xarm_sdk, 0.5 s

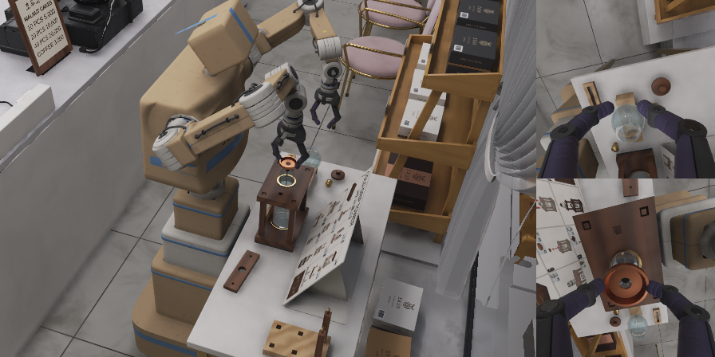R 290 -30 296, 0 0 -100, -97 26 0, 46, tips 0 -32 145, 0 31 146. L 321 349 190, 0 0 -100, 98 -18 0, 26, tips 0 22 146, 0 -21 146. Base. Camera 611 -1435 1483, -20 72 -66, 95 31 5
right.set_servo_cartesian([290.4, -29.8, 296.1, 179.8, 0.0, -104.8])
right.set_gripper_position(311)
right.move_thumb(0.0, -31.8, 145.3)
right.move_index(0.0, 30.9, 146.1)
left.set_servo_cartesian([321.3, 349.2, 190.3, 179.8, 0.2, 79.9])
left.set_gripper_position(178)
left.move_thumb(0.0, 21.7, 145.6)
left.move_index(0.0, -21.3, 146.4)
base.move(0.0, 0.0, 0.0)

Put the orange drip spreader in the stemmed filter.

right.set_servo_cartesian([290.6, -30.5, 287.3, 179.9, 0.1, -104.8])
right.set_gripper_position(210)
right.move_thumb(0.0, 1.6, 132.5)
right.move_index(0.0, -17.0, 123.1)
left.set_servo_cartesian([321.5, 349.0, 190.4, 179.7, 0.2, 79.8])
left.set_gripper_position(179)
left.move_index(0.0, -21.3, 145.6)
base.move(0.1, -0.2, 0.0)
